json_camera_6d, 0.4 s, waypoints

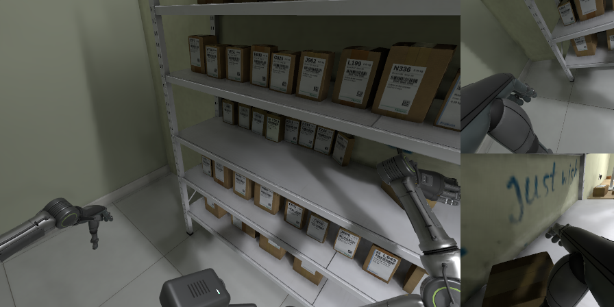R 659 108 846, 33 29 90, 92 14 -38, 114, tips 18 -44 125, 25 154 125, 5 155 126, -15 155 122, -37 149 98. L -518 314 964, 2 85 52, 4 52 -85, 114, tips 18 13 147, 25 -124 148, 5 -124 149, -15 -125 145, -33 -123 122. Camera 1515, -2 -85 -52
{"right": {"position": [0.659, 0.108, 0.846], "rotation": [0.233, -0.948, 0.219, 0.916, 0.138, -0.378], "gripper": 0.114, "thumb": [0.018, -0.044, 0.125], "index": [0.025, 0.154, 0.125], "middle": [0.005, 0.155, 0.126], "ring": [-0.015, 0.155, 0.122], "little": [-0.037, 0.149, 0.098]}, "left": {"position": [-0.518, 0.314, 0.964], "rotation": [0.999, -0.036, 0.026, 0.041, 0.520, -0.853], "gripper": 0.114, "thumb": [0.018, 0.013, 0.147], "index": [0.025, -0.124, 0.148], "middle": [0.005, -0.124, 0.149], "ring": [-0.015, -0.125, 0.145], "little": [-0.033, -0.123, 0.122]}}

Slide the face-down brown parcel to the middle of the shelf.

{"right": {"position": [0.677, 0.112, 0.856], "rotation": [0.254, -0.937, 0.241, 0.935, 0.174, -0.308], "gripper": 0.114, "thumb": [0.017, -0.044, 0.125], "index": [0.025, 0.154, 0.126], "middle": [0.005, 0.154, 0.126], "ring": [-0.015, 0.155, 0.122], "little": [-0.037, 0.150, 0.098]}, "left": {"position": [-0.518, 0.314, 0.963], "rotation": [0.999, -0.036, 0.027, 0.041, 0.521, -0.853], "gripper": 0.114, "thumb": [0.018, 0.013, 0.147], "index": [0.025, -0.124, 0.148], "middle": [0.005, -0.124, 0.149], "ring": [-0.015, -0.125, 0.145], "little": [-0.033, -0.123, 0.122]}}
